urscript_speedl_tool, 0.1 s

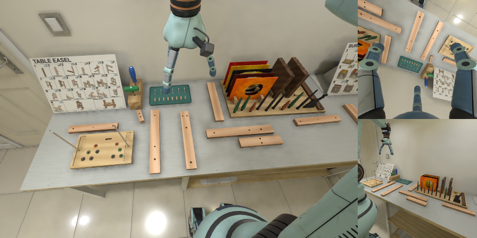R 13 288 348, 0 100 0, -100 0 5, 142, tips 0 -82 147, 71 41 147, -71 41 147. Base. Camera 742, 0 84 55, 100 0 0

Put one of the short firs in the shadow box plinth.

speedl(in_tool([0.000, 0.000, 0.000, 0.00, 0.00, 0.00]), a=5)
rq_move(0)
set_thumb([0.000, 0.000, 0.000])
set_index([0.000, 0.000, 0.000])
set_middle([0.000, 0.000, 0.000])
set_base([0.026, -0.034, 0.03])
